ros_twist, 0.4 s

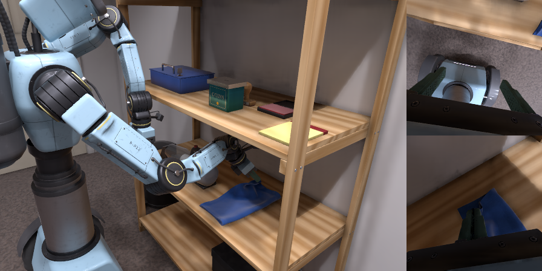R 635 -292 549, 61 -21 -77, -33 -94 0, 3. L 287 -46 647, -1 1 -100, -1 -100 -1, 110. Camera -114 -951 1132, 55 74 -38, 80 -60 0

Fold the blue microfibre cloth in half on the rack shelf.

right_twist: {linear: {x: 0.050, y: 0.031, z: -0.077}, angular: {x: -0.02, y: -0.01, z: 0.19}}
right_gripper: {position: 0.002}
left_twist: {linear: {x: 0.000, y: 0.000, z: 0.000}, angular: {x: 0.00, y: 0.00, z: 0.00}}
left_gripper: {position: 0.110}
